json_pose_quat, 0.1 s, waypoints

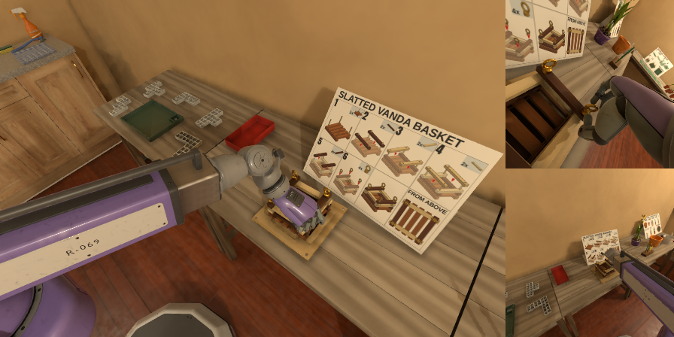R 552 -328 879, -1 1 -100, 4 -100 -1, 7, tips 17 29 104, 18 68 105, 6 35 82, -8 30 73, -18 31 64. Base. Camera 228 -480 1485, 51 45 -73, 54 -83 -14
{"arm": {"position": [0.552, -0.328, 0.879], "rotation": [0.004, -1.000, -0.022, 0.004], "gripper": 0.007, "thumb": [0.017, 0.029, 0.104], "index": [0.018, 0.068, 0.105], "middle": [0.006, 0.035, 0.082], "ring": [-0.008, 0.030, 0.073], "little": [-0.018, 0.031, 0.064]}, "base": [0.000, 0.000, 0.000]}

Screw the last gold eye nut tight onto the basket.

{"arm": {"position": [0.554, -0.330, 0.881], "rotation": [0.002, -0.936, -0.353, 0.001], "gripper": 0.016, "thumb": [0.016, 0.024, 0.105], "index": [0.017, 0.073, 0.105], "middle": [0.006, 0.036, 0.086], "ring": [-0.009, 0.031, 0.078], "little": [-0.018, 0.032, 0.071]}, "base": [0.001, -0.001, 0.000]}
